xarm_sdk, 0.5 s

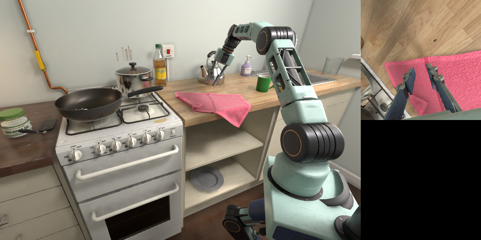R 411 -552 989, 37 5 -93, -89 -27 -37, 33. Camera 221 499 1287, 31 -83 -47, -94 -35 0
arm.set_servo_cartesian([410.6, -551.7, 988.5, -158.4, -3.3, -74.6])
arm.set_gripper_position(201)

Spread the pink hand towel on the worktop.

arm.set_servo_cartesian([295.6, -597.8, 994.4, -172.9, -4.6, -64.2])
arm.set_gripper_position(219)
